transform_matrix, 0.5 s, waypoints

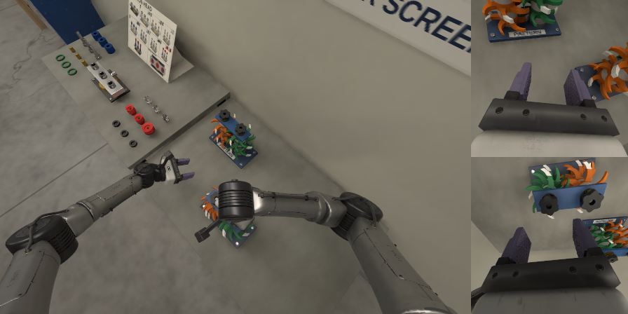R 305 0 322, 0 0 -100, 66 75 0, 70. L 520 198 124, 34 -82 -45, -92 -38 1, 55. Base. Head 0 66. Camera 219 0 918, 41 0 -91, 0 -100 0
right matrix: -0.752 0.659 -0.001 0.305 0.659 0.752 -0.002 0.000 -0.001 -0.003 -1.000 0.322; gripper: 0.070
left matrix: 0.179 -0.924 0.337 0.520 -0.418 -0.381 -0.825 0.198 0.891 0.007 -0.455 0.124; gripper: 0.055
base: 0.000 0.000 0.000
head: 0.002 1.152

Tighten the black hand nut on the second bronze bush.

done
